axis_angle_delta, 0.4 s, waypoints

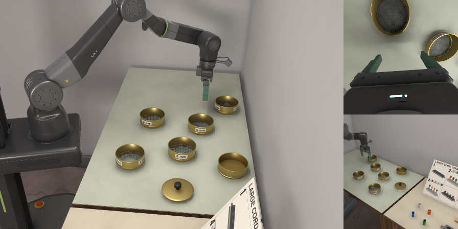R 715 116 97, 0 0 -100, -30 -96 1, 110. Base. Camera 245 -1250 878, 19 82 -53, 98 -21 3

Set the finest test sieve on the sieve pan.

position: 10.0 -1.2 -2.6
base: 0.0 0.0 0.0
